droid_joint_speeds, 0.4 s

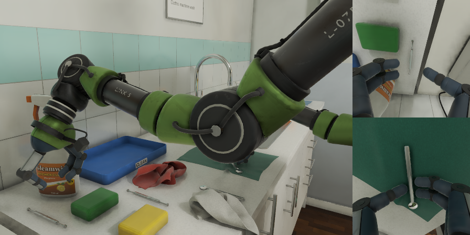R joints 12 -1 105 34 -79 125, 503 -247 8, 2 3 -100, -73 -68 -3, 13, tips 0 -15 129, 12 14 130, -12 14 130. L joints -1 35 69 -40 -97 -91, 700 280 101, 14 0 -99, -5 100 -1, 40, tips 0 29 129, 12 -28 131, -12 -28 131. Torso joints 729. Base. Camera 184 599 381, 53 -81 -24, -84 -55 1

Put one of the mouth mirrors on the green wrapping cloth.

[0.00, 0.00, -0.02, 0.00, 0.02, -0.01, 0.89, 0.000, 0.000, 0.000, 0.000, 0.000, 0.000, 0.000, 0.000, 0.000, 0.00, 0.00, 0.00, 0.00, 0.00, 0.00, 0.69, 0.000, 0.000, 0.000, 0.000, 0.000, 0.000, 0.000, 0.000, 0.000, 0.000, 0.000, 0.000, 0.000]
